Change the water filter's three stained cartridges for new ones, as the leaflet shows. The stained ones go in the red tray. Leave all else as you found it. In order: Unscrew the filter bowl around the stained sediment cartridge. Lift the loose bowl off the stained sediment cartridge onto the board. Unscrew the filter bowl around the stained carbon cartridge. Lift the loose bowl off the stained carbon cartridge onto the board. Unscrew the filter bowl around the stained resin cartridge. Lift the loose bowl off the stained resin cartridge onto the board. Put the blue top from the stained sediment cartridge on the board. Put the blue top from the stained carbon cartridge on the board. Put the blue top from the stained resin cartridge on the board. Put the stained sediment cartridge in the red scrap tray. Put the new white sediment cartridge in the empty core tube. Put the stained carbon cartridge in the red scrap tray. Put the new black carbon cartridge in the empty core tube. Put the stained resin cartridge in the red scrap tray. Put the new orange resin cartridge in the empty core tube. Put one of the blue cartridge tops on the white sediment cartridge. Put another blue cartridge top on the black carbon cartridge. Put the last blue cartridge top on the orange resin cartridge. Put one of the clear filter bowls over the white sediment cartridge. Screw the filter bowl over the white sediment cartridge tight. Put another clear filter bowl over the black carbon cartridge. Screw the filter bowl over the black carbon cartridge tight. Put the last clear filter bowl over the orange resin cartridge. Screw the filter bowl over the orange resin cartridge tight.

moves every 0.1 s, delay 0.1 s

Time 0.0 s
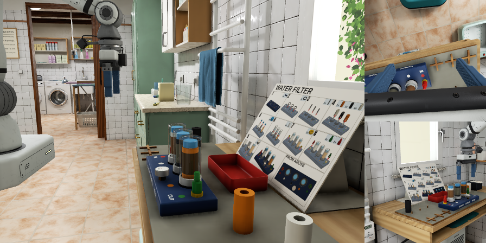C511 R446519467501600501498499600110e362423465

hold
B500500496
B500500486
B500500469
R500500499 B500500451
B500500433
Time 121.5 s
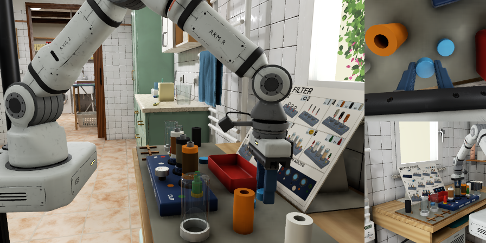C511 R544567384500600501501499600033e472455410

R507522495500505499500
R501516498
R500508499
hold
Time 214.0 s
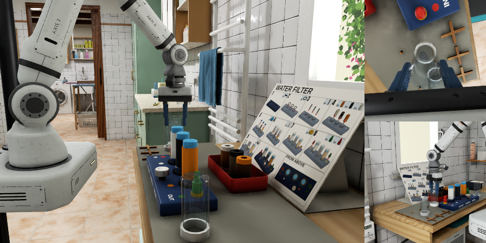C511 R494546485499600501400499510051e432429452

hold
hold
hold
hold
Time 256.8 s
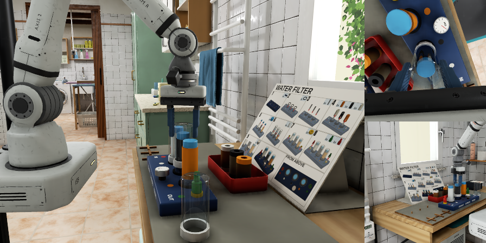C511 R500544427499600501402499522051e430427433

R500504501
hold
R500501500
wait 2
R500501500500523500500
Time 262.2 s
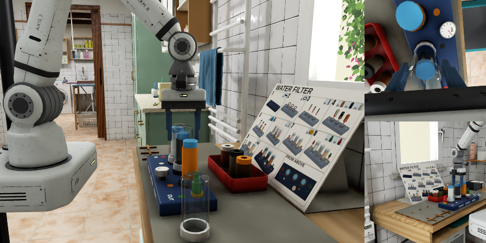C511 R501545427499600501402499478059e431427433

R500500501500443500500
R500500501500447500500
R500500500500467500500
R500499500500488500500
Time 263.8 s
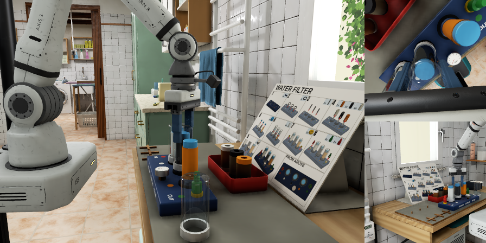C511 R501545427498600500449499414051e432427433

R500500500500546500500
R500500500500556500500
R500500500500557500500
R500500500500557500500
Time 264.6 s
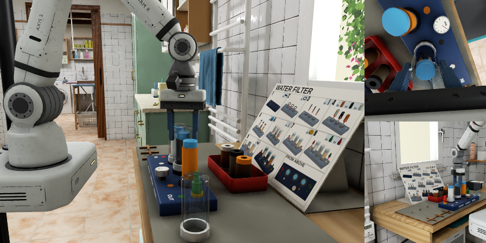C511 R500545428499600502409499542051e432427433

R500500500499557500500
R500500500500556500500
R500500500500556500500
R500500500500556500500
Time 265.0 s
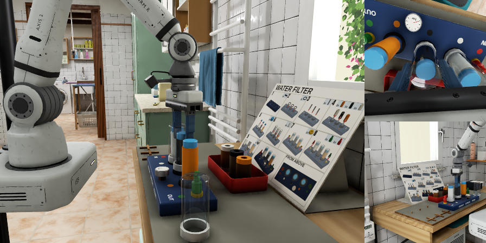C511 R500546429501600501470499595051e432427433

R499500500500557500500
R500500500500557500500
R500500500500556501500
R500500500500556501500
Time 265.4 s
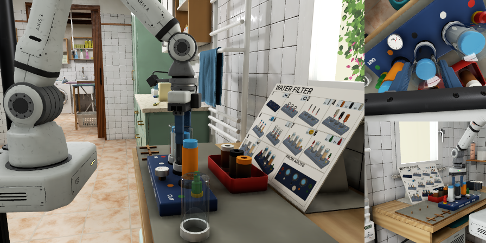C511 R501546429501600501542499591051e432427433

R500500500500557500500
R500500500499557500500
R500500500500556501500
R500500500500556501500
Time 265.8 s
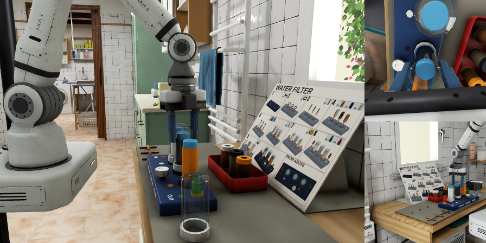C511 R502546429501600499595499530051e432427433

R500500500500557501500
R501500500500557501500
R501500500500556501500
R500500500500556501500
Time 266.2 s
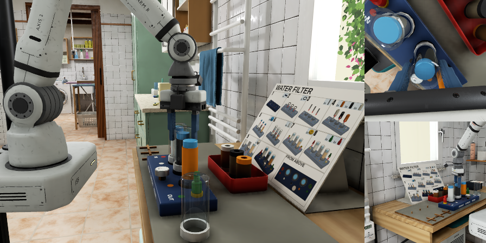C511 R503546428500600499587499450051e432427433

R500500500500553501514
R500500500500534500509
hold
hold
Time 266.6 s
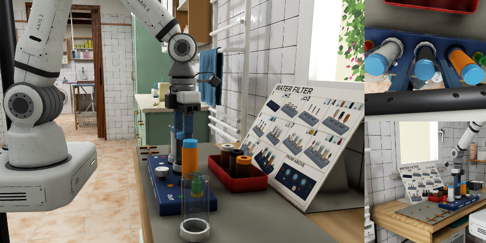C511 R502546427500600499534499406055e432427433

hold
hold
R500500500500477501500
R500500500500454500500
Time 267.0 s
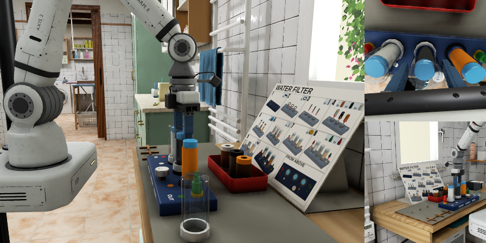C511 R502546427499600499536499407060e432427433

R500500501501444500500
R500499501501444500500
R500500500500444500500
R500500500500444500500
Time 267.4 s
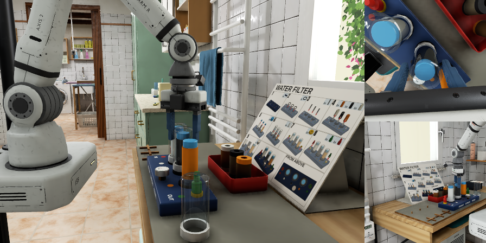C511 R503546429500600499592500462060e432427433

R500500500500443500500
R500500500500443500500
R500500500500444500500
R500500500500444500500
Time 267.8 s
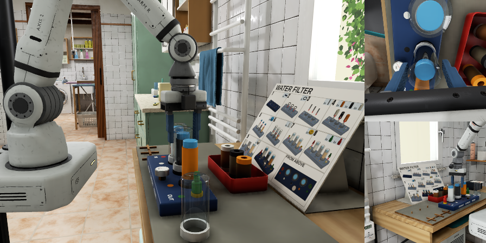C511 R502546429501600500585499552060e432427433

R500500500500444500500
R500499500500443500500
R500499500500443500500
R500499500500444500500
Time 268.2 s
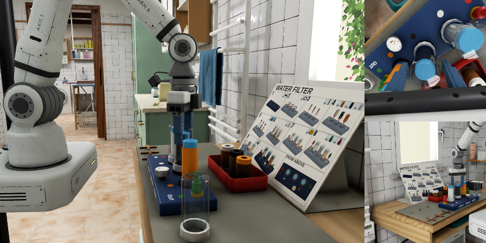C511 R501546429501600500528499596060e432427433

R500500500500444500500
R500500500500444500500
R500500499500444500500
R500500499500443500500
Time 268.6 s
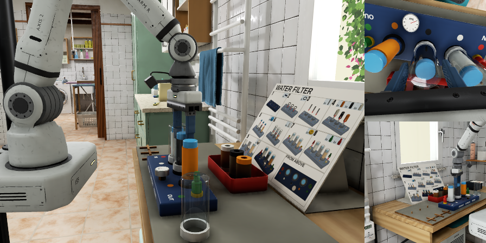C511 R500546428500600501440499580060e432427433

R500500500500443500500
R500500500500444500500
R500500500500444500500
R500500500500444500500
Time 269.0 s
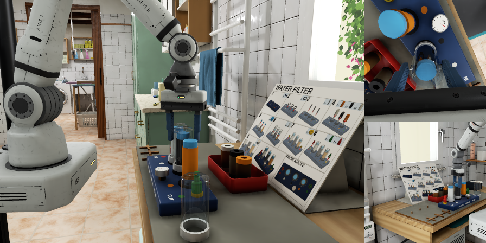C511 R501546428499600501402499520060e432427433

R500500501500443500500
R500500501500443500500
R500500500500444500500
R500500500500448500500
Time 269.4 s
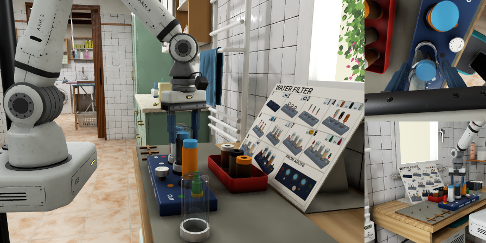C511 R501546427498600500420499440060e432427433

R500499500500467500500
R500499500500487500500
hold
R500500500500501500482
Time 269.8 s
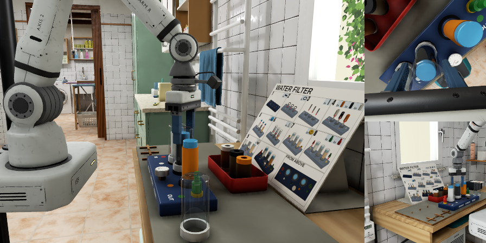C511 R502546427498600500450499413060e432427433

hold
hold
hold
hold
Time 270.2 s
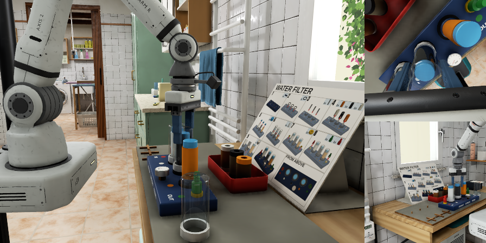C511 R502546427498600500449499414052e432427433

hold
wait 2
R500500501500523499500
R500500501500546499500
R500500501500556500500
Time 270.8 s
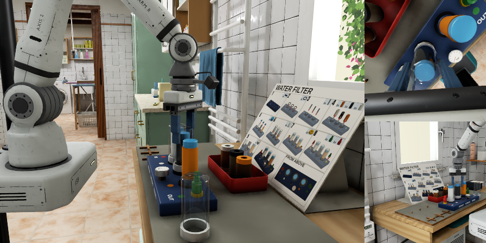C511 R501546427498600500432499427052e432427433

R500500502500557500500
R500500502500557500500
R500500501500557500500
R501500502500557500500
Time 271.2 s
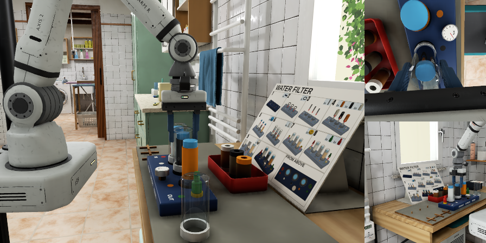C511 R500546427499600501400499501052e432427433

R501500502500558500500
R501500502500558500500
R501500502500557500500
R501500501499557500500
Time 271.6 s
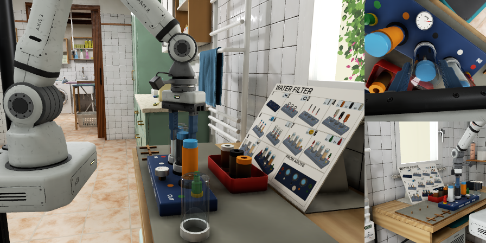C511 R500546428500600502434499575052e432427433

R502500501499557500500
R501500501500557500500
R501500501500557500500
R501500501500557500500
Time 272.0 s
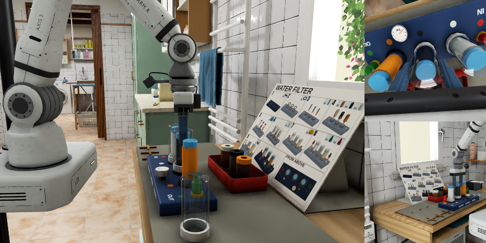C511 R501546429501600501521499598052e432427433

R501500501500558500500
R501500500500558501500
R501500500500557501500
R501500500500557501500
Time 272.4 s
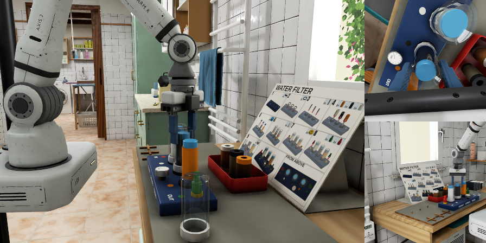C511 R502546429501600500581499559052e432427433

R501500499500557501500
R501500499500557501500
R501499499500557501500
R500499499500557501500
